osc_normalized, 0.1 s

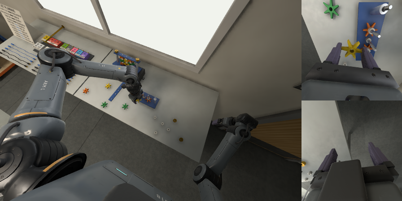R 525 -384 101, 0 0 -100, 0 -100 0, 94. L 420 251 130, 0 0 -100, 99 -17 0, 57. Base. Head 28 69. Camera 209 26 849, 32 17 -93, 46 -89 0

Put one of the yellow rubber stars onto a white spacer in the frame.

[0.000, 0.000, 0.000, 0.000, 0.000, 0.000, -1.00, 0.114, -0.019, 0.015, 0.004, -0.004, 0.073, -0.15, 0.000, 0.000, 0.000, 0.000, 0.000]
